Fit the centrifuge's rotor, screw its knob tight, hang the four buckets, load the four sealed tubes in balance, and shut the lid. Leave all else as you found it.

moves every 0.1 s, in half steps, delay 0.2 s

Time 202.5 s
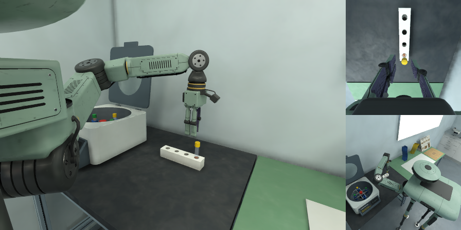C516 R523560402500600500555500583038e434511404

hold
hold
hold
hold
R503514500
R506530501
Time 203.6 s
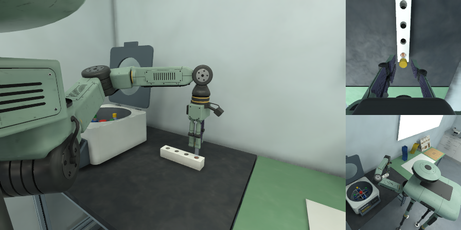C516 R525570401500600500556500583038e435516405

hold
R501500502500500500462
hold
hold
hold
hold
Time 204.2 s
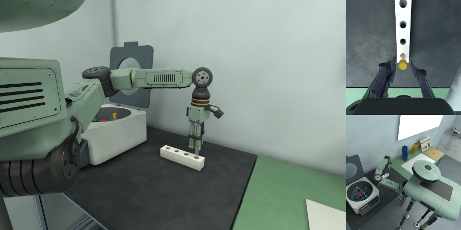C516 R526570402500600500555500583028e436516405

hold
R500484500
R500464500
R500442500
R496428501
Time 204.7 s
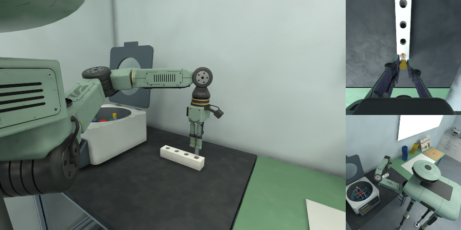C516 R526568402500600500555500583018e436514405

R489422506
R480430511
R466442515
R452452520
R440460524
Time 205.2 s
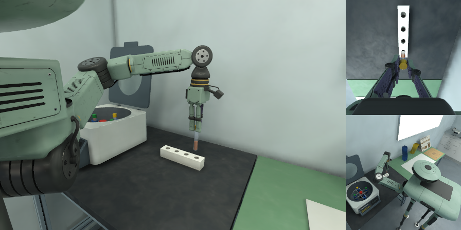C516 R523550403500600500556500583018e433507402

R431464526
R429466526
R429466526
R432470523
R431470522
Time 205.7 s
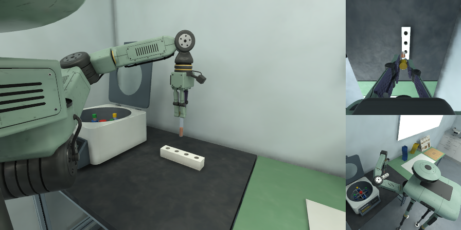C516 R506540409501600500556500583018e418505398

R431470522
R428470522
R428472522
R428474519
R425478511
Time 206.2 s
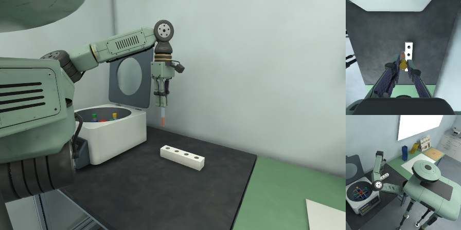C516 R486532416501600500556500583018e405505393

R420484502e441492460
R417488495e434482445
R416492490e436492448
R419496491e441508458
R415500493e441504452
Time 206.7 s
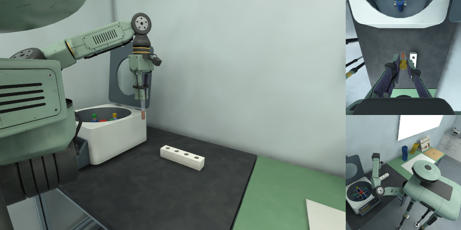C516 R465527416500600501555499583018e390504383

R417500495e444494442
R418500496e451500447
R421500504e457504452
R424500514e466502458
R425500524e473496460
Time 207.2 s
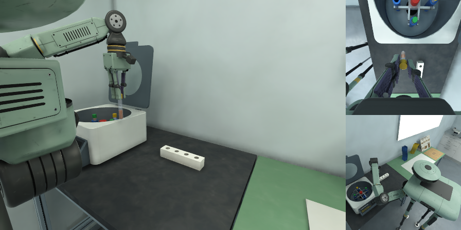C516 R445527415500600500556500583018e375505370

R425502531e480502472
R427502540e487502480
R429500546e492500486
R430498547e495500494
R432500543e496504498
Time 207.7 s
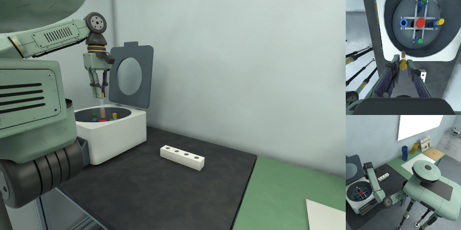C516 R426528423501600500556500583018e370505363

R438510541e496502495
R446524538e493506495
R458542531
R469554522
R483552514e490512490
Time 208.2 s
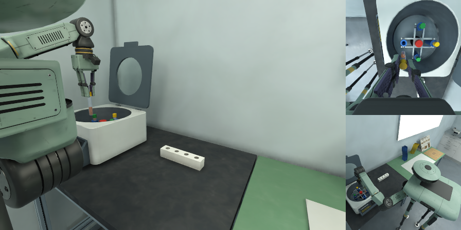C516 R410531433500600500556500583018e369508362

R492542506e495492484
R497522502e498488488
hold
hold
hold
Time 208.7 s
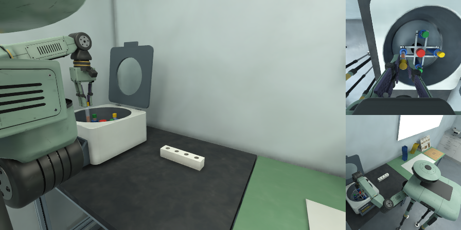C516 R406541436500600500556500583018e367508360

R503504500
R504510499
R503514500
R500512500
R502512499
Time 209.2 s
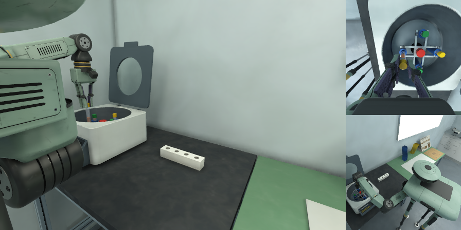C516 R407542436500600500556500583018e367509360

R503512498
R502512499
R500512500
R499512498
R499510498
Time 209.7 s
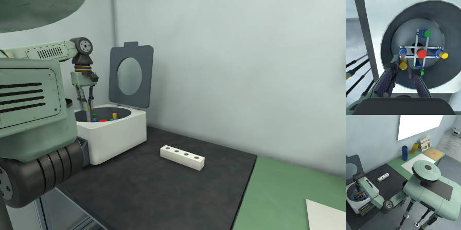C516 R407546436500600500555500583018e366510360

R499506498
hold
hold
hold
R500508503
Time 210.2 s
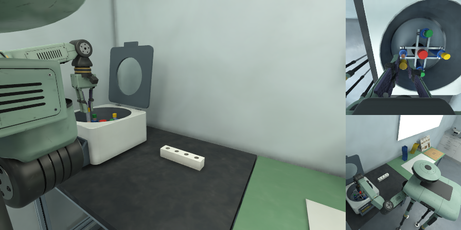C516 R407547435500600500555500583018e365511359

R498516504
R498522501
R500520500
R502520499
R503520500
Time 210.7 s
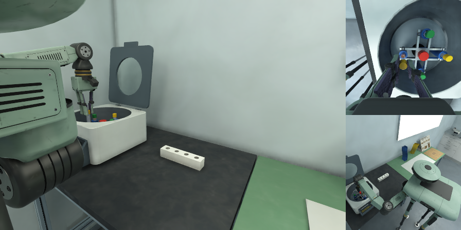C516 R407551436500600500556500583018e365513359

R503520500
R503518500
R501520502
R500522503
R500522503
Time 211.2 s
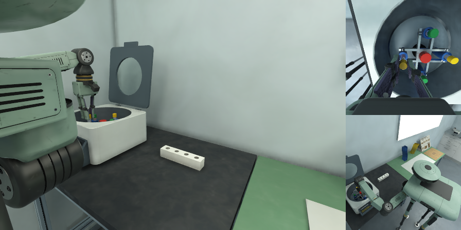C516 R407557436500600500556500583018e364515359

R501520502
R500520500
R500518500
hold
hold
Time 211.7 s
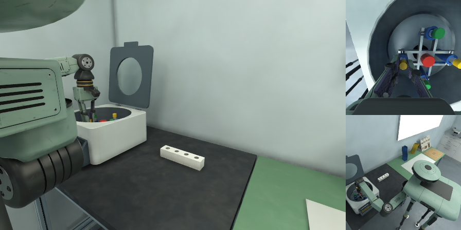C516 R407561436500600500556500583018e363518359

hold
R500502500
R500502500500500500520
hold
hold
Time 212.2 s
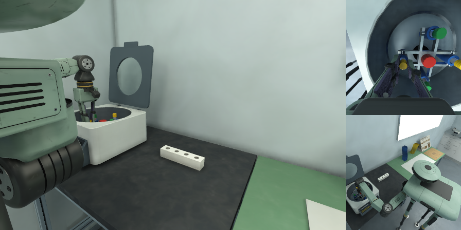C516 R407562436500600500556500583019e363518359

hold
hold
hold
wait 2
R500480500
R500458500
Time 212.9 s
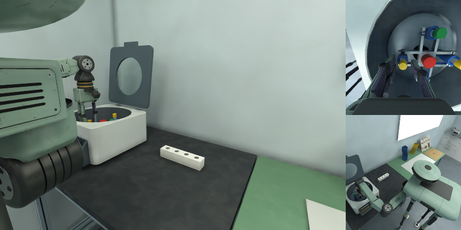C516 R407562436500600500556500583038e363518359

R500436500
R501430502502498499500
R504434502506486498500
R505450503510476497517
R507466505515468496500
